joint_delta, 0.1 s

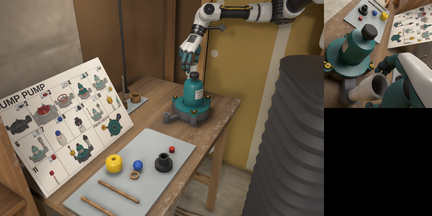R joints -2 63 98 92 -68 -56, 389 -427 969, 0 -1 -100, 54 84 0, 58, tips 14 11 124, 24 85 125, 6 84 124, -10 40 64, -21 39 58. Torso joints 462. Base. Camera 441 643 1410, 6 -85 -52, -100 -7 0

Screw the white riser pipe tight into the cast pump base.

R635401404468263295491t501507501i500494500m501494501r500500502l500500501 B500500500
